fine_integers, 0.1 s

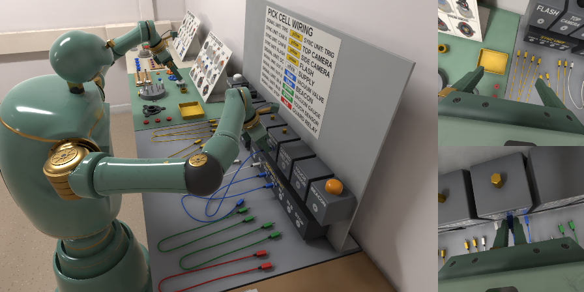R 649 -142 176, 50 0 -87, 0 -100 0, 12. L 454 382 255, 50 0 -87, 0 -100 0, 110. Camera 280 -844 742, 23 78 -58, 96 -29 0
64901,-14208,17622,30352,5,8087,1175,45388,38165,25511,30330,-50,8099,11000

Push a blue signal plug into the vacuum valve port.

65043,-14220,17464,30343,-13,8124,0,45429,38147,25501,30332,-57,8096,11000
